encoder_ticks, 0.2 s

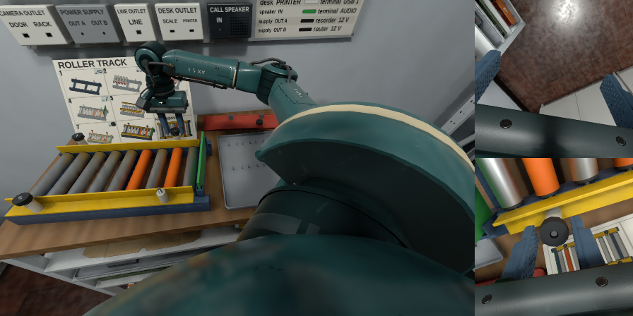R joints 81 55 -73 88 -95 100 -92, 504 -337 108, 0 0 -100, 83 55 0, 37. L joints -24 132 30 97 127 -85 25, 433 341 257, 0 0 -100, 0 100 0, 110. Torso joints 316. Base. Head -56 45. Camera 75 -67 446, 40 -58 -71, -83 -56 0
2973,2678,1219,3046,962,3183,996,37,1770,3548,2392,3149,3495,1082,2331,110,316,0,0,2048,1415,2560

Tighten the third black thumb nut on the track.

2975,2679,1216,3046,963,3182,701,37,1770,3548,2392,3149,3495,1082,2331,110,315,0,0,2048,1417,2560
